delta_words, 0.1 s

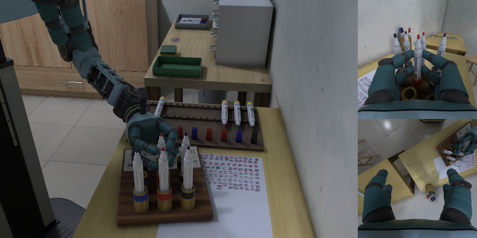R -152 104 292, 0 100 0, 55 0 84, 112, tips 19 -66 131, 19 66 131, -19 66 131, -19 -66 131. L -32 382 504, 39 1 -92, -92 0 -39, 11, tips 19 14 130, 19 -13 131, -19 -14 131, -19 14 131. Base. Camera 1241, 0 51 86, 100 0 0

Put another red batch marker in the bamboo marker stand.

R right 0 L left 1 up 1 away 1 close 1t500501500i500499500m500499500r500501500 B500500500
